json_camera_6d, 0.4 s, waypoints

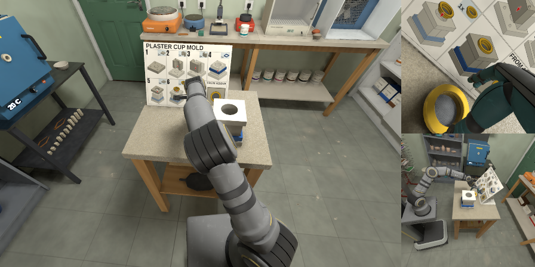R -14 -120 788, 0 65 76, 17 -75 64, 81, tips 12 -11 103, 18 88 105, 3 89 105. Base. Head -5 49. Camera 580, 0 -65 -76
{"arm": {"position": [-0.014, -0.120, 0.788], "rotation": [-0.986, -0.130, 0.109, 0.169, -0.748, 0.641], "gripper": 0.081, "thumb": [0.012, -0.011, 0.103], "index": [0.018, 0.088, 0.105], "middle": [0.003, 0.089, 0.105]}, "base": [0.000, 0.000, 0.000], "head": [-0.081, 0.860]}

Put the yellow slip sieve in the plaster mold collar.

{"arm": {"position": [-0.016, -0.099, 0.814], "rotation": [-0.986, -0.130, 0.109, 0.170, -0.748, 0.642], "gripper": 0.081, "thumb": [0.012, -0.011, 0.103], "index": [0.018, 0.089, 0.104], "middle": [0.003, 0.089, 0.105]}, "base": [0.000, 0.000, 0.000], "head": [-0.083, 0.860]}
